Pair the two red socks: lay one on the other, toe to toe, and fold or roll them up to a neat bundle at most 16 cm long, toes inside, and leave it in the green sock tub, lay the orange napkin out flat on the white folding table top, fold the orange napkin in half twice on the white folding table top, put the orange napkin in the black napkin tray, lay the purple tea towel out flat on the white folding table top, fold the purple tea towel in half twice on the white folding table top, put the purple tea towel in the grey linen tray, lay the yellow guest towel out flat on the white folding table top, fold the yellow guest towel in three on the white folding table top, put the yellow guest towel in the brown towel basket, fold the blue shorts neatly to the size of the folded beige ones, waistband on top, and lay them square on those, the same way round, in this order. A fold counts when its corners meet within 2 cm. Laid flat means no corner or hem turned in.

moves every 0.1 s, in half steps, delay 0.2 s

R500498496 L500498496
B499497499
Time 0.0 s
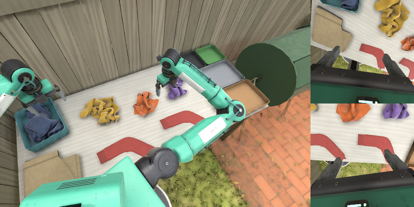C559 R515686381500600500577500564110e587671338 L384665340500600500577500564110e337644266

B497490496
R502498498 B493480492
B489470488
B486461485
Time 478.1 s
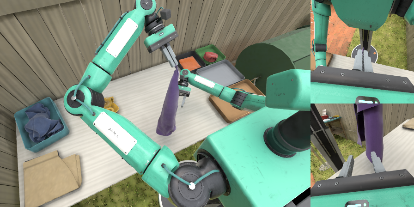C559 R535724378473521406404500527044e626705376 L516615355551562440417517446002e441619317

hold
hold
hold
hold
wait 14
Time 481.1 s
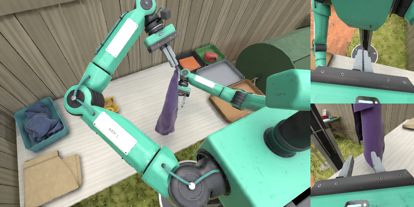C559 R535724378473521406404500527044e626705376 L516615355551562440417517446002e441619317

hold
hold
hold
hold
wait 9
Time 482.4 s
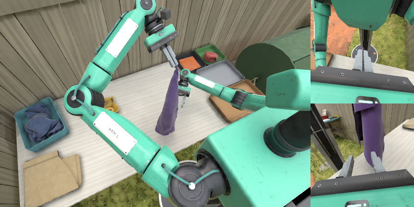C559 R535724378473521406404500527044e626705376 L516615355551562440417517446002e441619317

hold
hold
hold
hold
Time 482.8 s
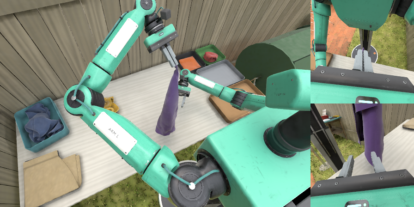C559 R535724378473521406404500527044e626705376 L516615355551562440417517446002e441619317

hold
hold
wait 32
R498502478498500498495e504498504
R495504458498502494491e514498502
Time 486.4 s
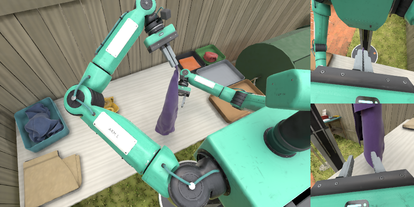C559 R535724378473521406404500527044e626705376 L516615355551562440417517446002e441619317

R493506448498502494500e514504494
R495506448498502494495
R495508448498500494500
R493508452500500494496
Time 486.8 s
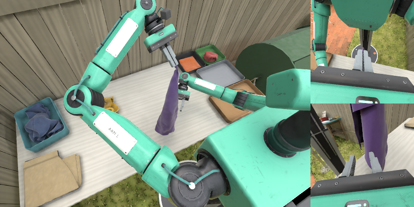C559 R533725370473521406404504528030e629705376 L517615355551562440417517446002e441619317

R493508452498502494500
R495506456498502494500
R497502472 L502498498
R500500488500500498500
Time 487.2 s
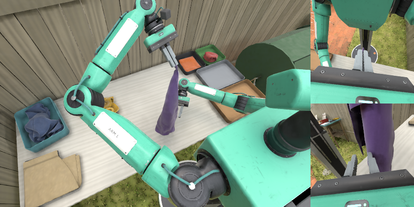C559 R532727360473521406405509529026e631709372 L516615355551562440417517446002e441619317

hold
hold
hold
hold
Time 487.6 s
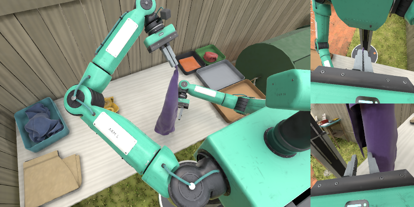C559 R532727357474521406405510529026e631710370 L516615355551562440417517446002e441619317

hold
hold
hold
hold
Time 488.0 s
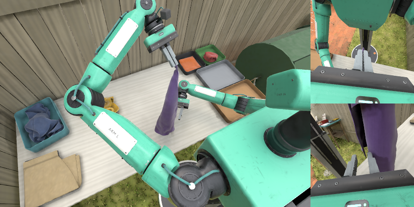C559 R532727357474521406405510529026e631710371 L516615355551562440417517446002e441619317

R500498498
hold
hold
hold
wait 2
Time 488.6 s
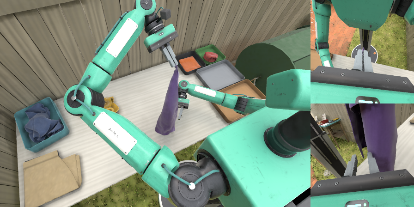C559 R531727357474521406405510529026e631710371 L516615355551562440417517446002e441619317

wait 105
R506498494
R508498486
R503500474
R495502462500500500503
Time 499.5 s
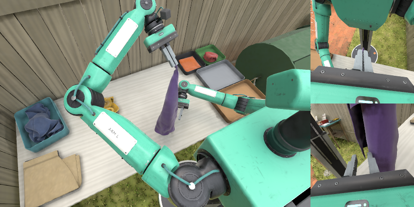C559 R532727357474521406405510529026e631710370 L516615355551562440417517446002e441619317

R491506454
R491506456500500500485
R493504472
R494502490500500500489
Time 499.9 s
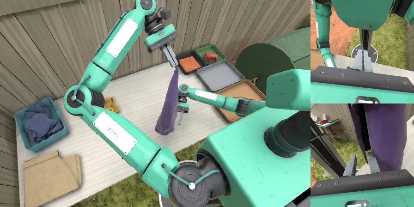C559 R531728349474521406405510529029e632712367 L516615355551562440417517446002e441619317

R494500500
R494500500500500500495
R496498498
hold
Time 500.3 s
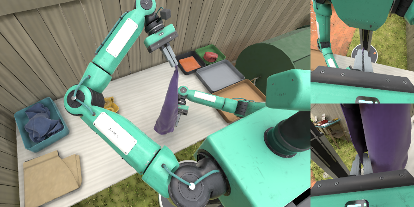C559 R529729347474521406405510529002e631713366 L516615355551562440417517446002e441619317

hold
hold
hold
hold
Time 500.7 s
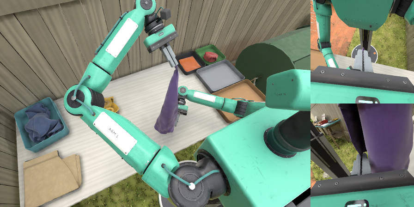C559 R528729347474521406405510529002e630713366 L516615355551562440417517446002e441619317

hold
hold
hold
hold
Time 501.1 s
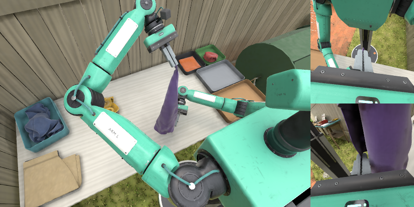C559 R529729347474521406405511529002e630713366 L516615355551562440417517446002e441619317

hold
hold
hold
hold
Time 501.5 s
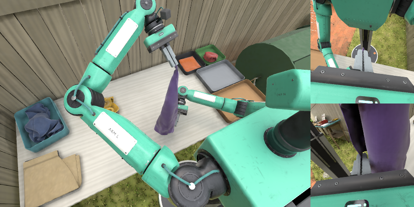C559 R529729347474521406405511529002e630713366 L516615355551562440417517446002e441619317

hold
hold
hold
hold
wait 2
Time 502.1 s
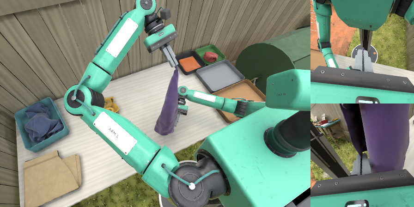C559 R529729347474521406405511529002e630713366 L516615355551562440417517446002e441619317

hold
hold
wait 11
R510494516508504500500 L496500498502494502500
R519488534516508500500 L490500500504488506500e488490484
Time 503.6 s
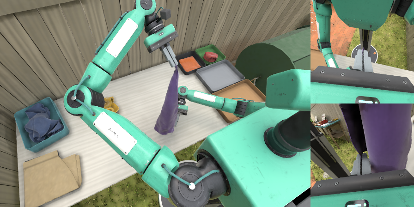C559 R529729347474521406405511529002e630713366 L516615355551562440417517446002e441619317

R523484543518510500500 L488498502506486508500e486486480
R525482543516510498500 L490498502506486508500
R525484543516510498500 L488502502506484506500
R523484543518510500500 L488500502504484506500
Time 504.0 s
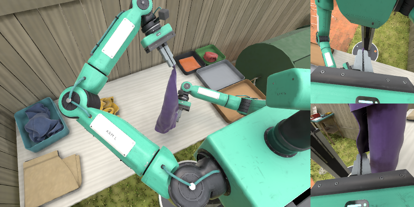C559 R532727354468531410407507535002e636710369 L514615356553566447421515440002e439617314

R523484541518510498500 L486500502504486508500
R525484539518510498500e535478525 L488498500506486508500
R523484539518510500500 L488500500506486506500
R523482541516512498500 L486500500504484506500
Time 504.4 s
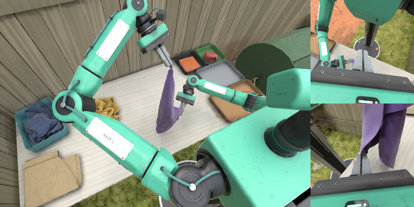C559 R537723363463542418410504543002e643706373 L511615356555570455428513432002e436616310

R523476539514512494500 L484502502504482508500
R525472537514512492500 L480504504504480508500e489488476
R525470537514514490500 L478504506502480508500
R527466539514514490500 L478504506502478508500
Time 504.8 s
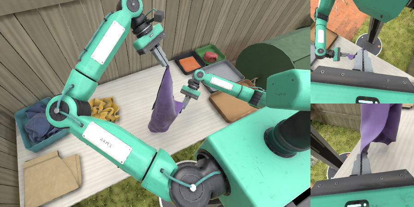C559 R542719372457553427414500550002e651702377 L508616357557574464436512424002e434615305

R527466539514514490500 L478504506502478510500
R527468539514514488500 L480504504502478510500
R525470541514514488500 L480504506502478508500
R525470543514514490500 L480504506502480508500
